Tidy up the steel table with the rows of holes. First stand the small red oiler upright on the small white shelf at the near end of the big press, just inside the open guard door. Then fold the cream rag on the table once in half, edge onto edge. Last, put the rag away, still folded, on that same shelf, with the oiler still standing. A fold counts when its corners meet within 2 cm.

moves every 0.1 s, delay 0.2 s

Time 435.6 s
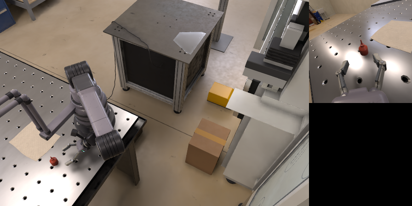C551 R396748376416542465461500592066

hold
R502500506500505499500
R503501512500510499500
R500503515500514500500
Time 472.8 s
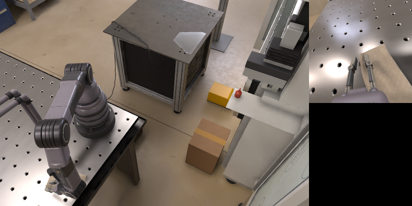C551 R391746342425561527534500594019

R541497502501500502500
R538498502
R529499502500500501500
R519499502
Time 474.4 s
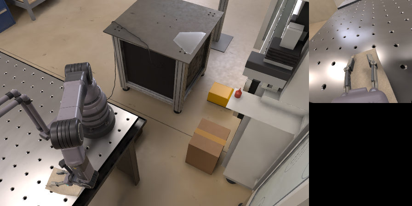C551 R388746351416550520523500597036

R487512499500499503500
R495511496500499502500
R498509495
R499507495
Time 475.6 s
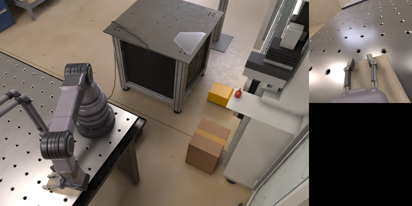C551 R381753349414547518520500598036

R541488497499500495500
R548493497499500495500
R548497497499500494500
R538499497
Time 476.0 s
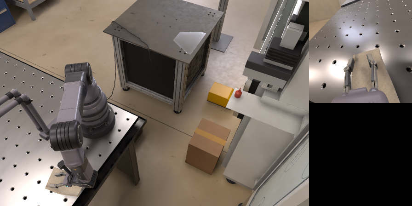C551 R396747348417553517520500598036

R526499498500500497500
R513500499
R504500500
hold
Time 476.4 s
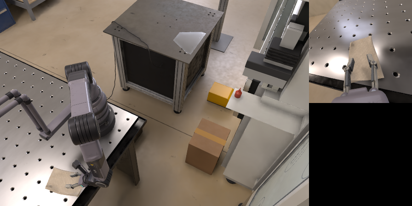C551 R409746347420557516520500598036

hold
R500512500500503500500
R501523501500505500500
R500519501
R500509500
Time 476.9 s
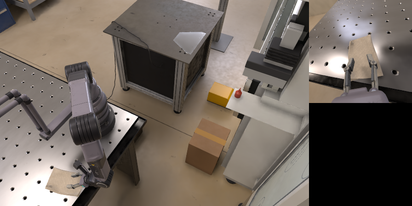C551 R409750347420557519523500597036

R500505500
R501504500500501500500
R502502498500503500500
R505502497499506499500
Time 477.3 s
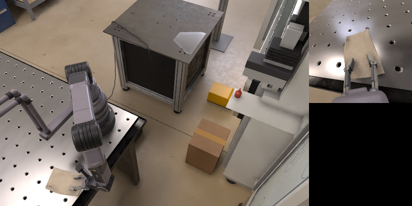C551 R409754347420557520524500597036

R508502495499509499500
R510502493500511499500
R510502493500511500500
R510502493500511500500
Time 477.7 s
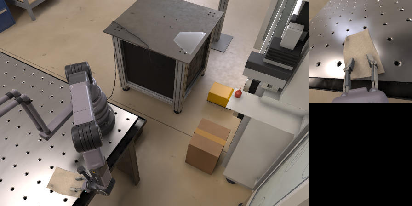C551 R412754346423557528534500594036

R508502495500509499500
R506500496499507500500
R507491496495506503500
R509482495492507507500
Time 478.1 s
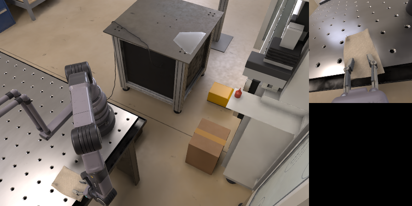C551 R415754343428557539548500588036

R510483494490508510500
R510490494490508512500
R510493495489508512500
R510495495488509512500
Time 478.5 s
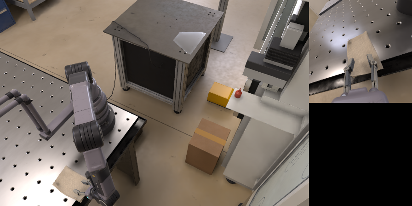C551 R419748341426553541556516581036

R509496494489509512500
R509497494489509512500
R509498495488508512500
R508500496488508512500
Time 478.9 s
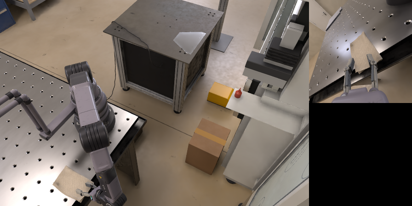C551 R423746338422546542561540569036

R507501496488508512500
R507503497488508512500
R506504497487507512500
R504505497487507512500
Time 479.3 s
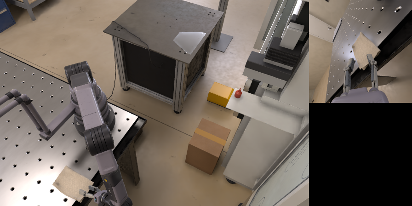C551 R427746336419539544558563551036

R504506498487507512500
R504508498488506512500
R503509498487506512500
R502510499487506512500
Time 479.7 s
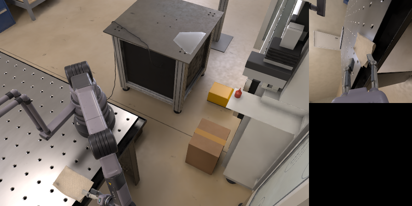C551 R429749335417533545549581531036

R502510499487505512500
R502511499487505512500
R502511499487505512500
R502510499487505511500
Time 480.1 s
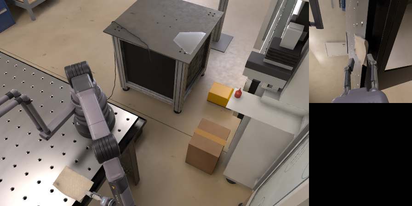C551 R430753335415526546535593510036

R501508500490504509500
R500506500493503506500
R500503500496502503500
hold
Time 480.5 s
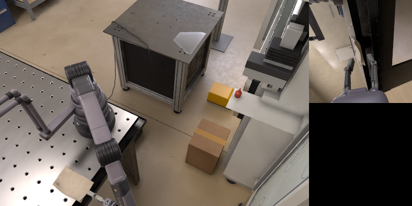C551 R431757334415521548520598492036

hold
R496501502
R491501505
R486500508
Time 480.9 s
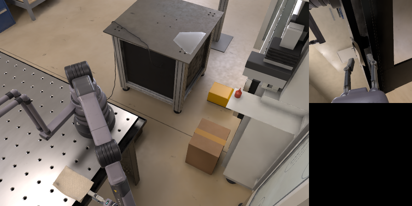C551 R431757334415521549518598489036

R484500509
R486500508
R490500505
R495500502
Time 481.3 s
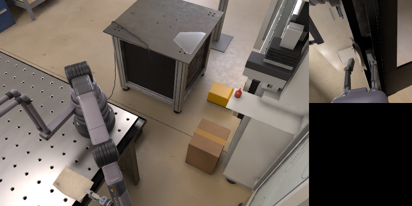C551 R425758338415521549518598490036

hold
hold
hold
R500499500500500500464
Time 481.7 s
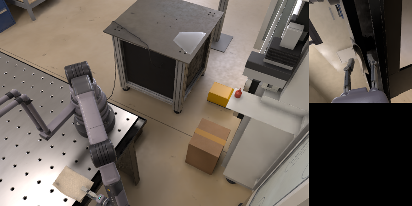C551 R423758339415521549518598489036

R500498500
R500498500
hold
hold
hold
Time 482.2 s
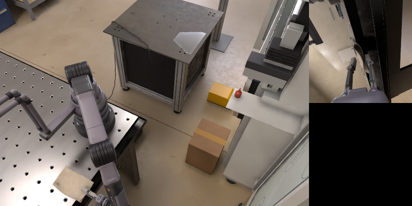C551 R423757339415521548518598489016

hold
hold
R503487500
R507473499
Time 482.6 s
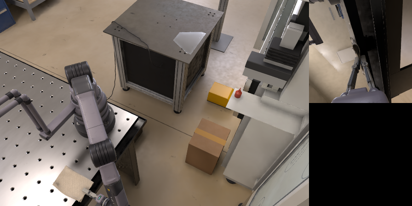C551 R423757339415521548518598489002

R510460498
R511451498
R513447497
R514450498501498501500
